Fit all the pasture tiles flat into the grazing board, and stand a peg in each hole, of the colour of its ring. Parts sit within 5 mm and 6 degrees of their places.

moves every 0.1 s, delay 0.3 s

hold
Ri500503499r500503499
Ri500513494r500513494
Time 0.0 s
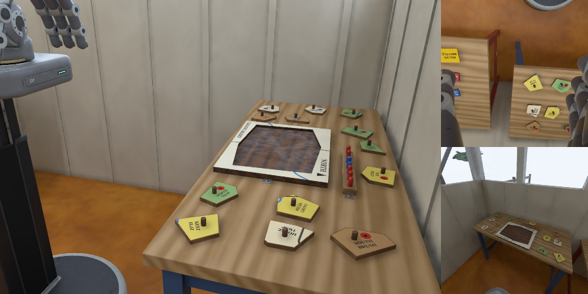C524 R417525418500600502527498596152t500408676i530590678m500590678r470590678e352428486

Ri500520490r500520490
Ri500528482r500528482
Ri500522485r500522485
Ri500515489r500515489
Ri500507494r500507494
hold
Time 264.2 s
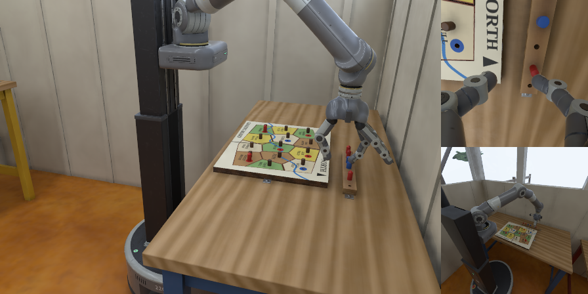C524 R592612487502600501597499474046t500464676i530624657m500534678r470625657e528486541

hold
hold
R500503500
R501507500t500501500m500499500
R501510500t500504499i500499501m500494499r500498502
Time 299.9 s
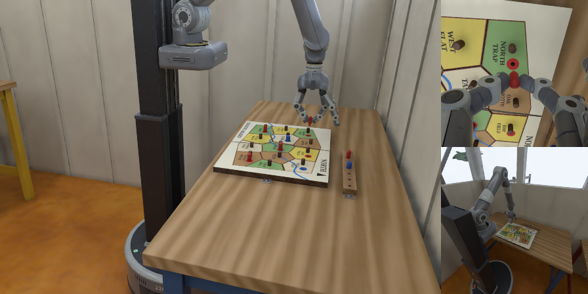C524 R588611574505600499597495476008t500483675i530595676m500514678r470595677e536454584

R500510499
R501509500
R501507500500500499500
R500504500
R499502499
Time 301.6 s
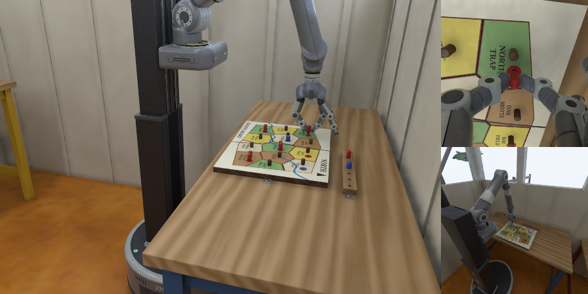C524 R587620574506600497597494476008t500483675i530595676m500514678r470595677e542460584

R499501500
hold
R500502500
R500502500
R500502500
R499503500
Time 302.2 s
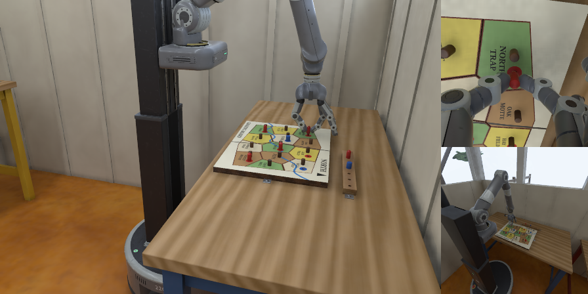C524 R587621574505600497597494476008t500483675i530595676m500514678r470595677e542460584

R499503500
hold
R500501500
R500502500
hold
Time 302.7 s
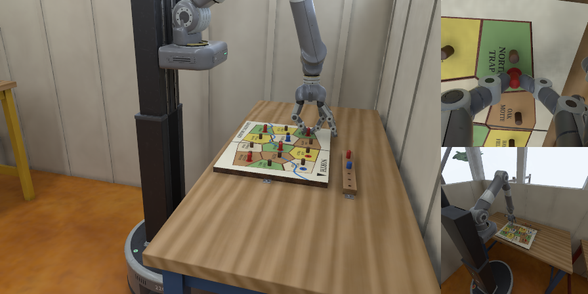C524 R587622574505600497597494476008t500483675i530594676m500514678r470595677e543461584

hold
R500500500
R500501500
hold
R500501500
R500501500
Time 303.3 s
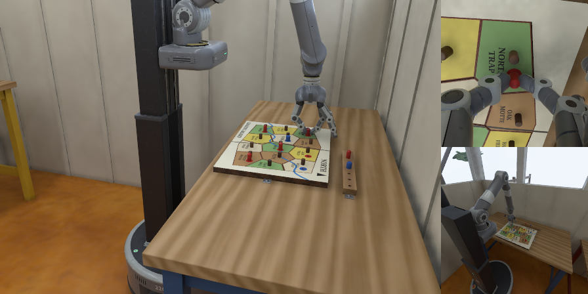C524 R587623574505600497597494476008t500483675i530594676m500514678r470595677e543462584

R501501500
R501502500
hold
R500500500
hold
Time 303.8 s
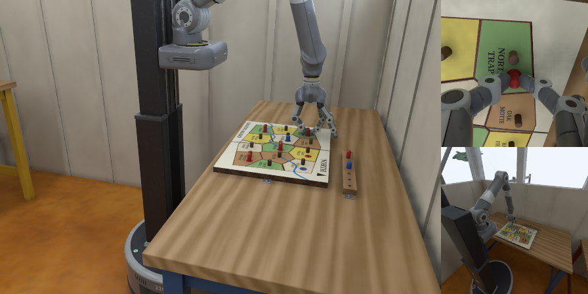C524 R587623574505600497597494476008t500483675i530594676m500514678r470595677e544462584

hold
hold
hold
hold
Rt500507497m500488495
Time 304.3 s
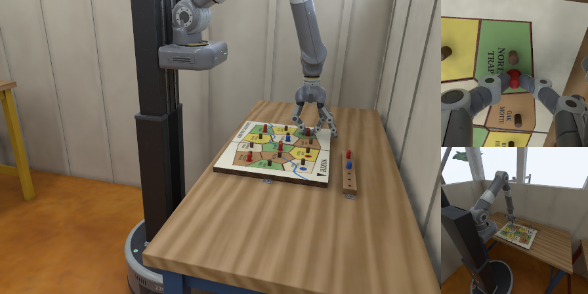C524 R587623574505600497597494476008t500483675i530594676m500514678r470595677e544462584

Rt500502499m500496499
Rt500499500m500501500
Rt500498500m500502500
Rt500497500m500503500
Rt500497500
Rm500502500
Rt500497500
Rt500494500i500506497m500505500r500505497
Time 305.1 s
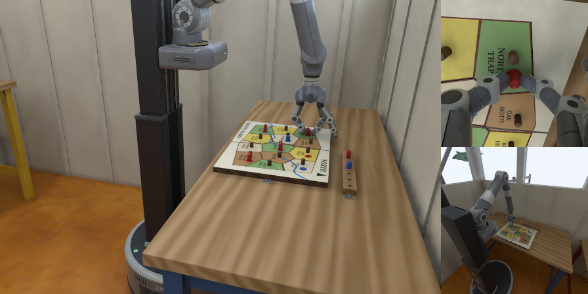C524 R587623574506600497597494476013t500481675i530594676m500517678r470595677e544462584

R500499500t500493500i500516491r500517491
R500498500t500492501i500520489m500505500r500519489
R500497500i500520488m500505500r500518488
R500497500t500497500i500514490r500513490
R500498500t500499500i500509493r500511491
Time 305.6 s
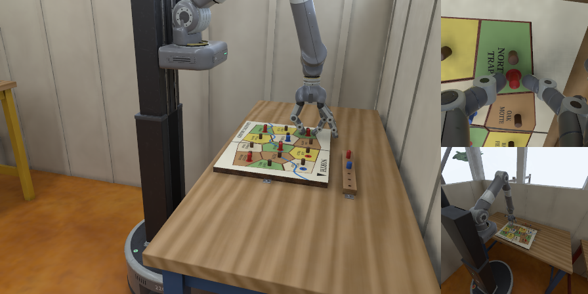C524 R587623574505600497597494476022t500476675i530600674m500521678r470600674e544462584

R500499500
Ri500505496r500504496
Rr500502498
R500497500
R500488500i500501499
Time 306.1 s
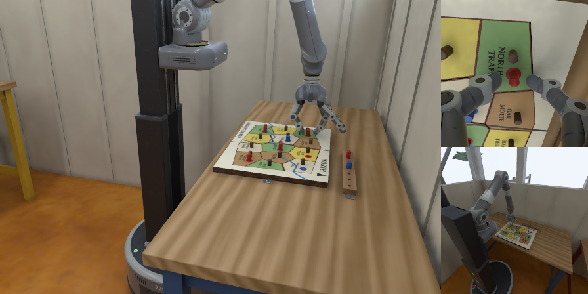C524 R587622574506600497597494476032t500471676i530622660m500526678r470622659e543461584

R500478496i500502498r500501500
R502474483500500501500
R505478470
R509488462501500501500i500503497
R511496458t500499500m500502500
